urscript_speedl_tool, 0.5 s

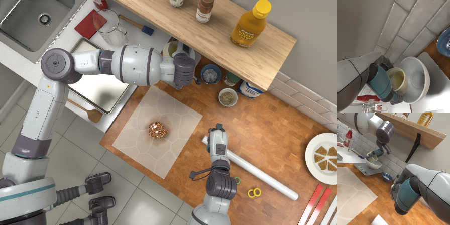R 185 953 60, 1 91 41, 19 -40 90, 0, tips 30 54 100, 26 59 153, 8 55 93. L 25 965 431, -42 86 28, -40 11 -91, 80, tips 22 -5 154, 30 -107 155, 6 -105 154. Camera 1988, 0 99 15, 100 0 0

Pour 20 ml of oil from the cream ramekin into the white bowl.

speedl(in_tool([0.000, 0.000, 0.000, 0.00, 0.00, 0.00]), a=5) # right
rq_move(255) # right
set_thumb([0.000, 0.000, 0.000]) # right
set_index([0.000, 0.000, 0.000]) # right
set_middle([0.000, 0.000, 0.000]) # right
speedl(in_tool([0.001, 0.002, -0.001, 0.00, -0.08, 0.01]), a=5) # left
rq_move(115) # left
set_thumb([0.000, 0.000, 0.000]) # left
set_index([0.000, 0.000, 0.000]) # left
set_middle([0.000, 0.000, 0.000]) # left
